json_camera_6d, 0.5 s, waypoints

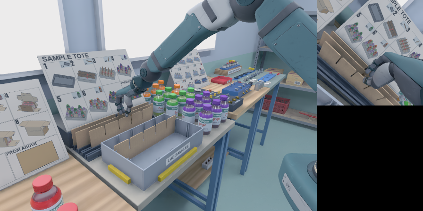R -142 29 805, -9 88 46, -77 -36 53, 13, tips 15 33 124, 21 61 125, 4 61 125. Base. Camera 412, 3 -93 -37
{"arm": {"position": [-0.142, 0.029, 0.805], "rotation": [-0.629, 0.310, -0.713, -0.772, -0.358, 0.525], "gripper": 0.013, "thumb": [0.015, 0.033, 0.124], "index": [0.021, 0.061, 0.125], "middle": [0.004, 0.061, 0.125]}, "base": [0.000, 0.000, 0.000]}

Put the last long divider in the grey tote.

{"arm": {"position": [-0.144, 0.049, 0.814], "rotation": [-0.629, 0.310, -0.713, -0.772, -0.358, 0.525], "gripper": 0.013, "thumb": [0.015, 0.033, 0.124], "index": [0.021, 0.061, 0.125], "middle": [0.004, 0.061, 0.125]}, "base": [0.000, 0.000, 0.000]}
